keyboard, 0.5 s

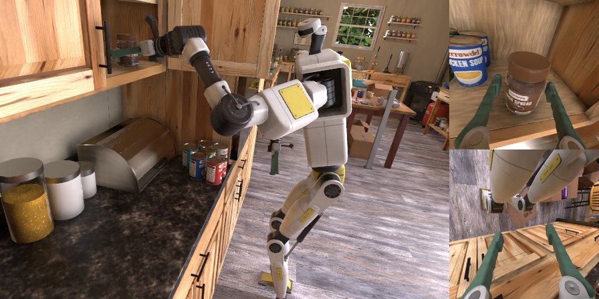R 355 759 1436, 1 84 -54, -5 -54 -84, 99. L -356 143 1128, -85 26 46, 48 1 88, 102. Camera 1590, 4 41 91, 100 -9 0

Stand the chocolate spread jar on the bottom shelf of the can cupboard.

L> d81 r20 s44
